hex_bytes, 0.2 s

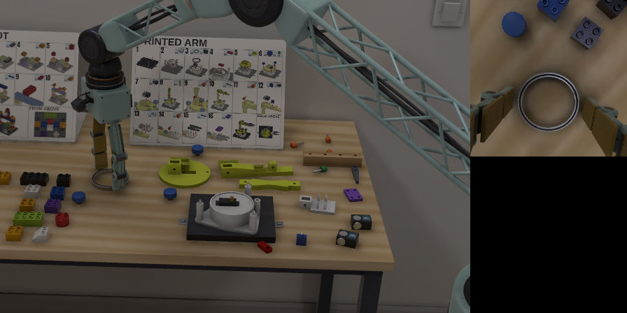R -278 983 1698, 1 100 0, -50 1 87, 106. Base. Camera 1813, 2 48 88, 100 -4 0

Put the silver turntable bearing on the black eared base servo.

803802809800800800655800800800
